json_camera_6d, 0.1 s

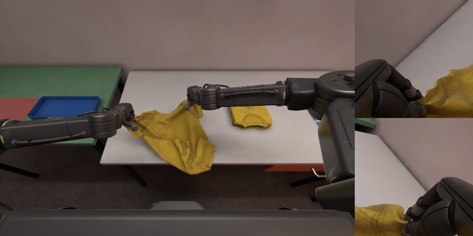R 60 -81 651, -6 39 92, -27 -89 36, 0, tips 12 31 105, 18 43 106, 4 43 107, -11 39 102, -23 40 92. L -195 -3 595, 2 39 92, -2 92 -39, 0, tips 13 -32 104, 19 -41 105, 3 -40 105, -10 -39 102, -23 -40 92. Base. Head 0 54. Camera 1452, 0 -58 -81
{"right": {"position": [0.060, -0.081, 0.651], "rotation": [-0.962, 0.221, -0.160, -0.265, -0.895, 0.359], "gripper": 0.000, "thumb": [0.012, 0.031, 0.105], "index": [0.018, 0.043, 0.106], "middle": [0.004, 0.043, 0.107], "ring": [-0.011, 0.039, 0.102], "little": [-0.023, 0.040, 0.092]}, "left": {"position": [-0.195, -0.003, 0.595], "rotation": [1.000, 0.007, -0.025, -0.016, 0.922, -0.386], "gripper": 0.000, "thumb": [0.013, -0.032, 0.104], "index": [0.019, -0.041, 0.105], "middle": [0.003, -0.040, 0.105], "ring": [-0.010, -0.039, 0.102], "little": [-0.023, -0.040, 0.092]}, "base": [0.000, 0.000, 0.000], "head": [0.002, 0.950]}

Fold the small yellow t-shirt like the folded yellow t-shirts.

{"right": {"position": [0.070, -0.096, 0.622], "rotation": [-0.964, 0.218, -0.151, -0.253, -0.924, 0.286], "gripper": 0.000, "thumb": [0.020, 0.075, 0.073], "index": [0.014, 0.015, 0.089], "middle": [0.005, 0.026, 0.096], "ring": [-0.011, 0.039, 0.102], "little": [-0.023, 0.040, 0.092]}, "left": {"position": [-0.195, -0.027, 0.573], "rotation": [0.998, 0.033, -0.051, -0.047, 0.950, -0.309], "gripper": 0.000, "thumb": [0.020, -0.075, 0.073], "index": [0.013, -0.015, 0.088], "middle": [0.005, -0.027, 0.097], "ring": [-0.010, -0.039, 0.102], "little": [-0.023, -0.040, 0.092]}, "base": [0.000, 0.000, 0.000], "head": [0.002, 0.949]}
